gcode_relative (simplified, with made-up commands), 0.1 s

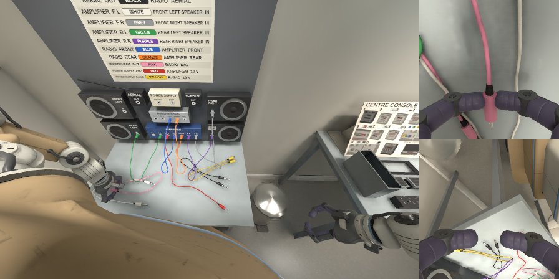R 315 -217 171, 12 42 -90, -96 27 0, 20, tips 0 -19 130, 0 18 131. L 111 535 33, -2 10 -100, -97 -25 0, 6, tips 0 12 128, 0 -10 129. Base. Head 26 50. Camera 84 34 713, 57 28 -77, 43 -90 0

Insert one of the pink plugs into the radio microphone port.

T1 G91 G1 X0.0 Y0.3 Z0.1 A0.0 B0.0 C0.0 S20.4
T2 G91 G1 X2.9 Y-10.4 Z3.6 A0.0 B0.0 C-4.0 S0.0
